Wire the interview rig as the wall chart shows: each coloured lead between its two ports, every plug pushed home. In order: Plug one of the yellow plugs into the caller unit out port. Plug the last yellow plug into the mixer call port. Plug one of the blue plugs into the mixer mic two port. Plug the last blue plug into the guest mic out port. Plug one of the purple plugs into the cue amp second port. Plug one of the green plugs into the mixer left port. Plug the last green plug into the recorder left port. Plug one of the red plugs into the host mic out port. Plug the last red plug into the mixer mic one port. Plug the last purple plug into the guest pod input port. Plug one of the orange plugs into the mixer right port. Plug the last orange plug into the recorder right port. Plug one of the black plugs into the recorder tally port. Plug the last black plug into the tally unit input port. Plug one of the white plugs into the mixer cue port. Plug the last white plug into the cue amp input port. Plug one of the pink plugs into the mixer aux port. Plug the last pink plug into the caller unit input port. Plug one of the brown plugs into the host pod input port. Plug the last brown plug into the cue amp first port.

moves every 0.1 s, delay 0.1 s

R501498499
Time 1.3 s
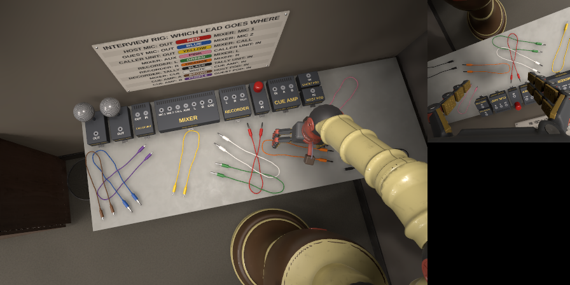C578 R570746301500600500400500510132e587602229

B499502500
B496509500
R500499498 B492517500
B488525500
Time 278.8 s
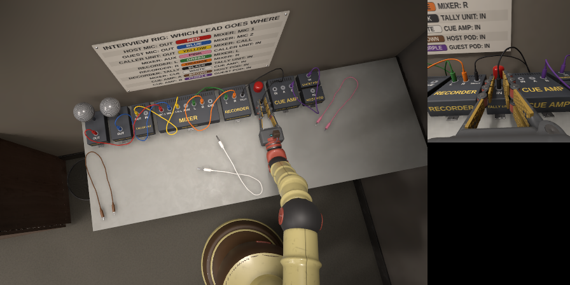C578 R552804357481508598598500519021e559706241

R505489471500499499505
R505483467499494496500
R505479474499490492500
R504480480499487488500
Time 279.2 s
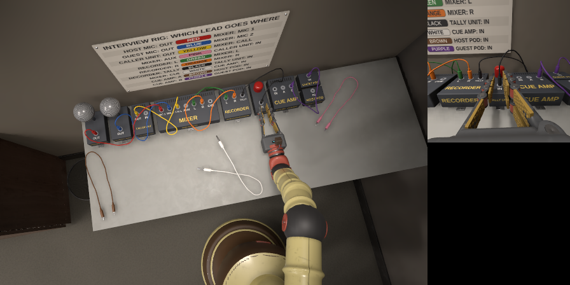C578 R554800348478509597598497522021e561700235

R503482484500486487500
R501484486500485487500
R499484486501485487500
R496484486501485486500
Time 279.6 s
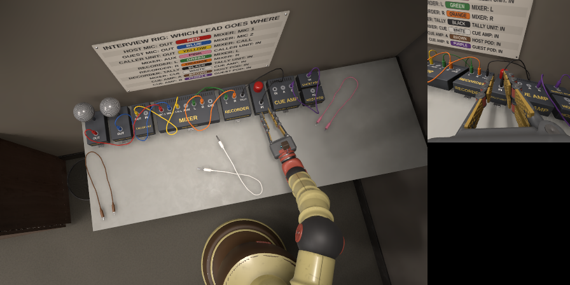C578 R555793341462515591589480540026e567691229

R494486486501485486500
R491488488501485487500
R488491489501485488500
R486493493502485487500
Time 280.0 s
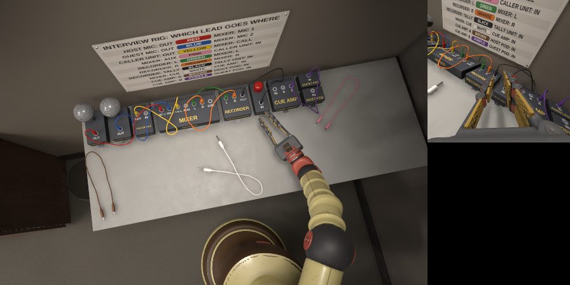C578 R552788335448523582573463557026e570684225

R485496494502485487500
R485497495502485488500
R485498495502485488500
R486499496502485488500
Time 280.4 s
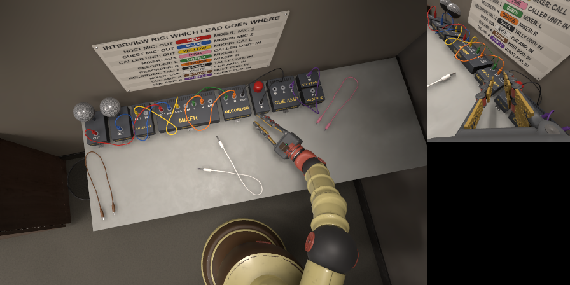C578 R546786333436531570551449569026e569681225

R486499497502485487500
R486499497502485487500
R485499496502485488500
R486499496503485488500
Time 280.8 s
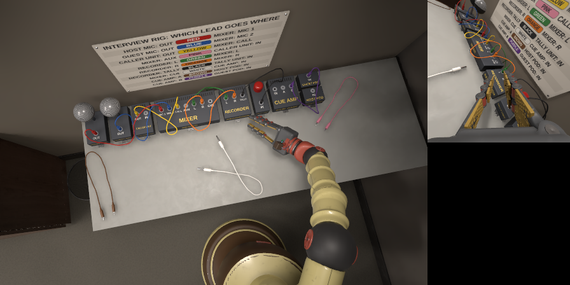C578 R540787331429542556524439576026e568679226

R487499496503486488500
R487499496503486488500
R487499496504485488500
R487499496504485488500
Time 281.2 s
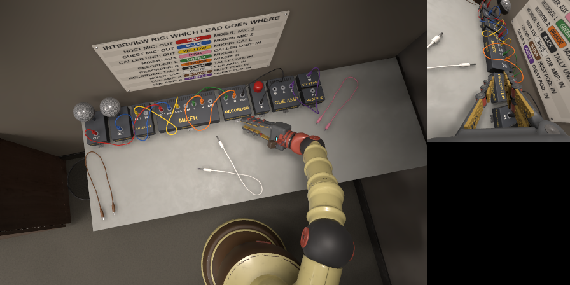C578 R533787330427553543497434575026e565677228

R487500496504486488500
R488500496503486488500
R488500496503485488500
R489498497504485488500
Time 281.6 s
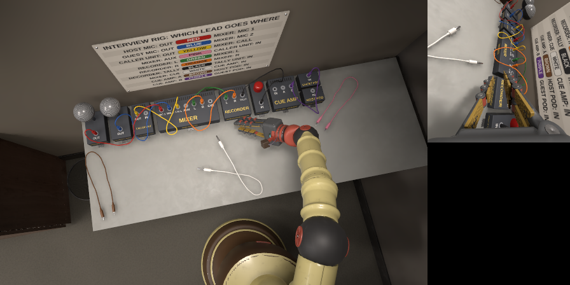C578 R528788328429563531469433567026e562675230

R489498496504486488500
R488498496505486488500
R488499496505485489500
R489499496504485489500
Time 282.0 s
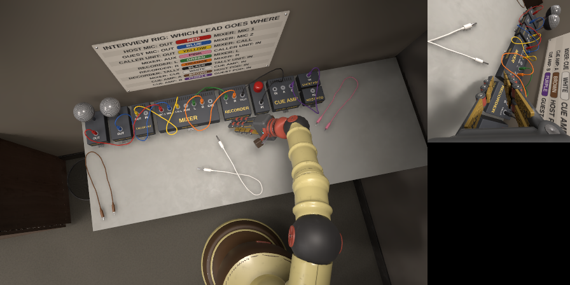C578 R523788327436574521444437553026e557673230

R490499497504485488500
R489499497505485488500
R488499497505485489500
R489499497504485489500
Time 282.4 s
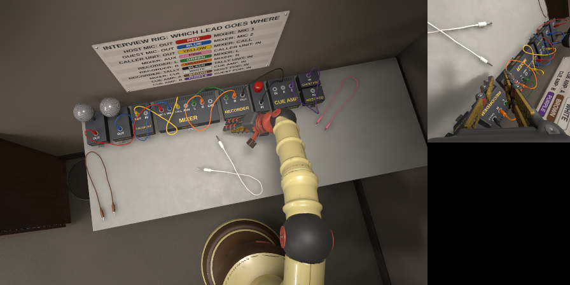C578 R518789326446583512424445534026e552671231

R490501497504486489500
R490502496504486489500
R490502497505485489500
R490502497505484489500
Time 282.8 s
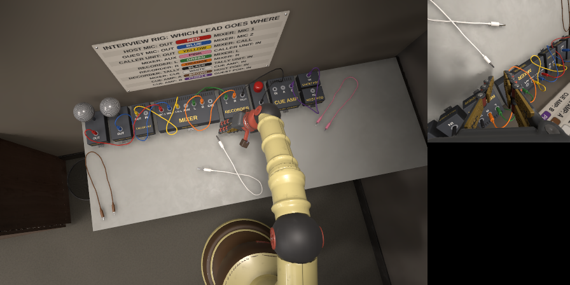C578 R513790325458590508410457512026e547670232

R490503497504485489500
R491504497504485489500
R492504498504485489500
R492506498504485489500
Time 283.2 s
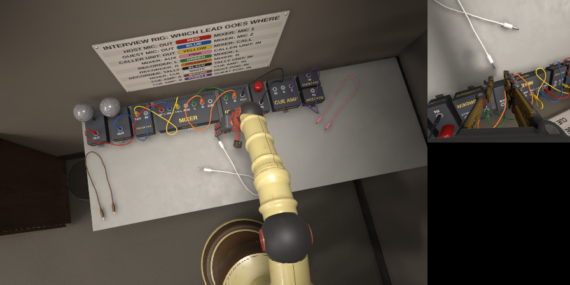C578 R508792324472596506405472488026e541670232

R493507498504485490500
R495508498503486490500
R497507499503487491500
R499506499502490492500
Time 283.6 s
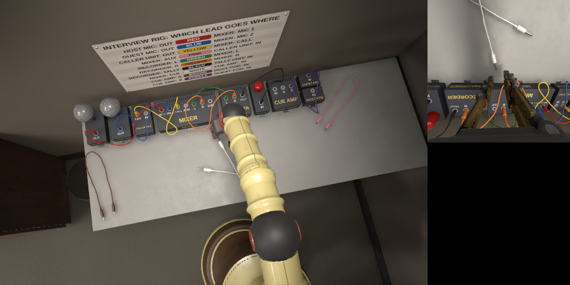C578 R505796324486599506407488466026e535671233

R500506498502492494500
R501506498501494495500
R501506497500496497500
R500503498
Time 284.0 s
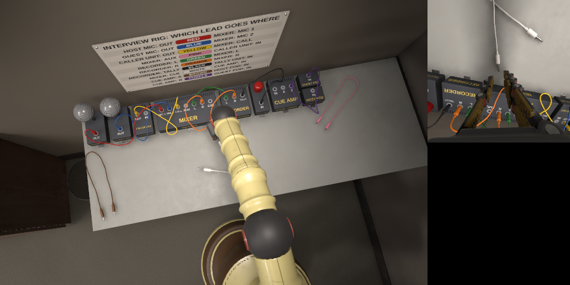C578 R505799324494600507411499454026e532673234

hold
hold
hold
hold
R504506492
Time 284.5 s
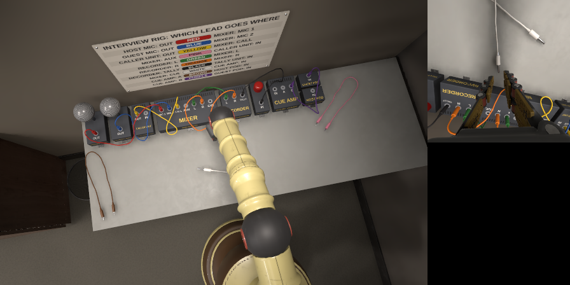C578 R504801324495600507412499452026e532673234

R508513485
R510518480
R510518481
R509520484
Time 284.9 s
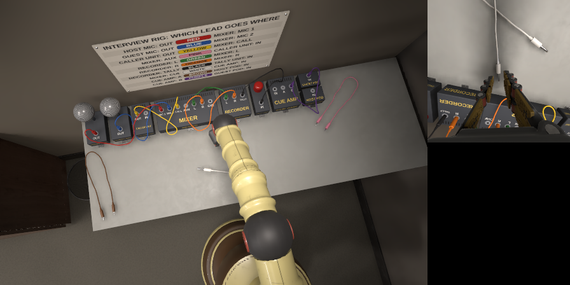C578 R508808317495600507412499452026e533674232

R506519489
R504518493
R502514496
R501509498
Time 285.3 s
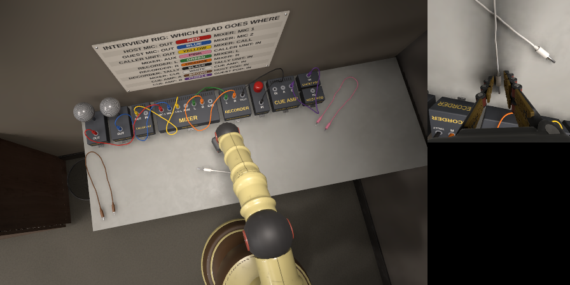C578 R510816314495600507412499452026e533676233

R500504498
R500501498
R500501498500499500474
hold
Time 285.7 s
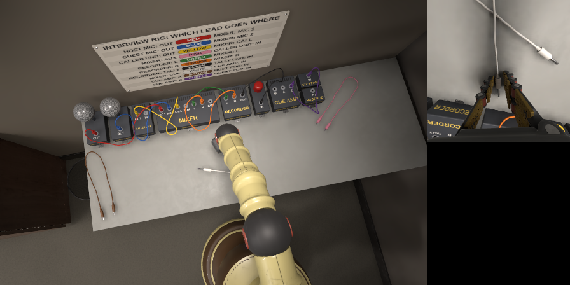C578 R509818314495600507412499452025e533677234

hold
hold
hold
hold
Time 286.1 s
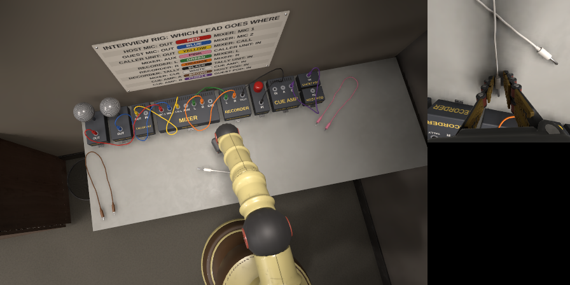C578 R509818314495600507412499452022e533678234

R502501499
hold
hold
hold
